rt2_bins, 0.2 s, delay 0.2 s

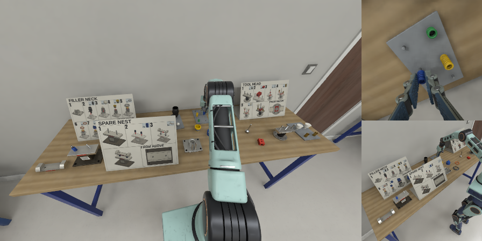R 740 -236 53, 33 -11 -94, 32 95 0, 16. Base. Head -12 43. Camera 1 118 696, 72 -15 -68, -20 -98 0

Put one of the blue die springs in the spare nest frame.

0 128 128 140 128 128 128 240 128 128 128 128 128
